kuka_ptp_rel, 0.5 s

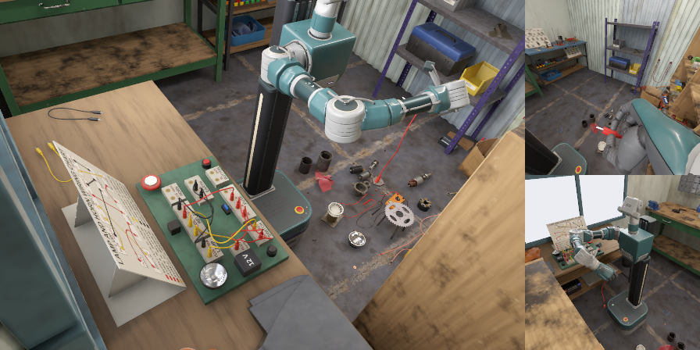R joints 99 10 -83 84 140 -78 -19, 361 169 1066, -51 -13 -85, -24 97 -1, 0, tips 19 35 106, 20 56 108, 7 45 63, -10 43 56, -22 42 50. Torso joints 619. Base. Camera 867 -892 1791, -49 46 -74, 56 81 14

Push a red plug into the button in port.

PTP_REL {A1 -0.08, A2 -0.06, A3 -0.04, A4 0.01, A5 -0.07, A6 0.08, A7 -0.01}
GRIP(0.0)
SET_torso({t1 49.0})
